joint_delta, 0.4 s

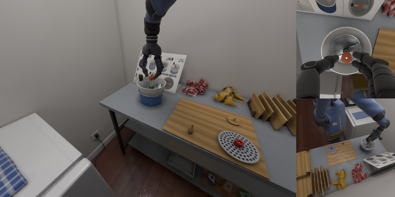R joints 155 -10 -147 93 -11 61 -51, 716 158 193, -2 0 -100, -24 -97 0, 38, tips 0 -31 177, 15 29 178, -15 30 178. Torso joints 455. Base. Head 15 35. Camera 140 22 428, 79 21 -58, 26 -97 0

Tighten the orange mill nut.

R503493497499504502080499t500501500i500500500m500500500 B500500500
